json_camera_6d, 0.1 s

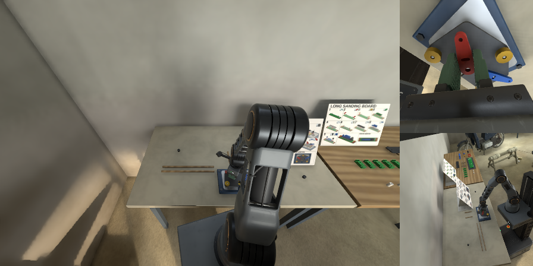R 179 223 739, 0 73 69, 49 -60 63, 23. Base. Camera 1615, 0 -73 -68
{"arm": {"position": [0.179, 0.223, 0.739], "rotation": [-0.874, -0.332, 0.355, 0.486, -0.602, 0.633], "gripper": 0.023}, "base": [0.000, 0.000, 0.000]}

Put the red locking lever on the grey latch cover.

{"arm": {"position": [0.179, 0.225, 0.740], "rotation": [-0.872, -0.335, 0.356, 0.489, -0.602, 0.632], "gripper": 0.000}, "base": [0.000, 0.000, 0.000]}
